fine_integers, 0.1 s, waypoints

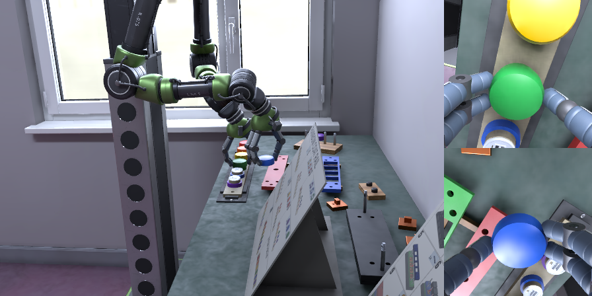R 322 -190 124, 0 0 -100, -81 -59 0, 43, tips 0 -30 145, 12 30 146, -12 31 147. L 221 4 48, -3 0 -100, 98 18 -3, 45, tips 0 31 144, 12 -31 146, -12 -32 146. Base. Camera 402 -1485 557, -15 94 -29, 99 15 -5
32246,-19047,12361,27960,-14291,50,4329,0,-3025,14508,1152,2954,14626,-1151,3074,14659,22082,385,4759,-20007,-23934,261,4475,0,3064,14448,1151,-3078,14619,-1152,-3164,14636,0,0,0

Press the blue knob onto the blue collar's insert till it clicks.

29526,-15965,12835,29944,-9317,31,2916,0,-1645,14176,1152,1898,14368,-1151,1846,14416,22123,380,4937,-20051,-23966,371,5261,0,3544,14451,1152,-3558,14627,-1152,-3648,14637,-80,-74,0
